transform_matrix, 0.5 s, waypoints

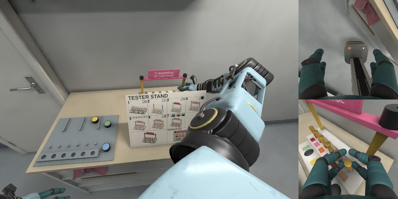R 347 -709 123, 85 1 -53, 0 -100 -2, 3, tips 19 -11 129, 19 8 129, -19 15 130, -19 -16 131. L 383 149 119, 0 0 -100, 0 -100 0, 112, tips 19 66 131, 19 -66 131, -19 -66 131, -19 66 131. Base. Head -50 45. Camera 105 -65 667, 45 -55 -70, -77 -64 0
right matrix: 0.527 0.004 0.850 0.347 -0.014 -1.000 0.013 -0.709 0.850 -0.019 -0.527 0.123; gripper: 0.003; thumb: 0.019 -0.011 0.129; index: 0.019 0.008 0.129; middle: -0.019 0.015 0.130; ring: -0.019 -0.016 0.131
left matrix: 1.000 0.000 -0.002 0.383 0.000 -1.000 0.001 0.149 -0.002 -0.001 -1.000 0.119; gripper: 0.112; thumb: 0.019 0.066 0.131; index: 0.019 -0.066 0.131; middle: -0.019 -0.066 0.131; ring: -0.019 0.066 0.131
base: 0.000 0.000 0.000
head: -0.880 0.778

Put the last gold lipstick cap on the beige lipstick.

right matrix: 0.528 0.003 0.849 0.347 -0.013 -1.000 0.012 -0.710 0.849 -0.018 -0.528 0.123; gripper: 0.031; thumb: 0.019 -0.023 0.131; index: 0.019 0.024 0.131; middle: -0.019 0.025 0.132; ring: -0.019 -0.024 0.131
left matrix: 1.000 0.000 -0.001 0.383 0.000 -1.000 0.000 0.150 -0.001 0.000 -1.000 0.119
